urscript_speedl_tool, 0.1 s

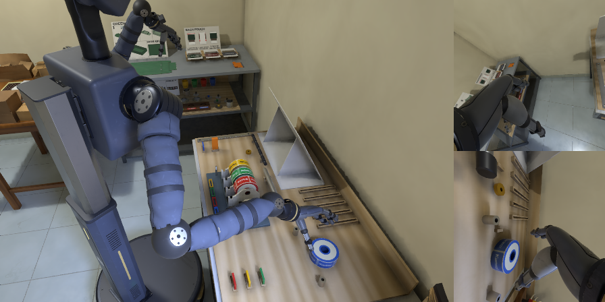R 293 791 564, 55 71 -45, 65 -2 76, 96, tips 12 -14 122, 22 112 122, 4 115 124, -14 120 117, -31 110 99. L -267 470 1356, 0 100 0, -67 0 -75, 96, tips 15 12 123, 21 -106 124, 4 -106 125, -13 -107 122, -28 -104 102. Base. Camera 891, 0 62 79, 100 1 0

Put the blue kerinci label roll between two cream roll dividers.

speedl(in_tool([-0.005, -0.002, 0.033, 0.04, -0.12, -0.07]), a=5) # right
rq_move(0) # right
set_thumb([0.000, 0.000, 0.000]) # right
set_index([0.000, 0.000, 0.000]) # right
set_middle([0.000, 0.000, 0.000]) # right
set_ring([0.000, 0.000, 0.000]) # right
set_little([0.000, 0.000, 0.000]) # right
speedl(in_tool([0.000, 0.000, 0.000, 0.00, 0.00, 0.00]), a=5) # left
rq_move(0) # left
set_thumb([0.000, 0.000, 0.000]) # left
set_index([0.000, 0.000, 0.000]) # left
set_middle([0.000, 0.000, 0.000]) # left
set_ring([0.000, 0.000, 0.000]) # left
set_little([0.000, 0.000, 0.000]) # left
set_base([0.000, 0.000, 0.00])
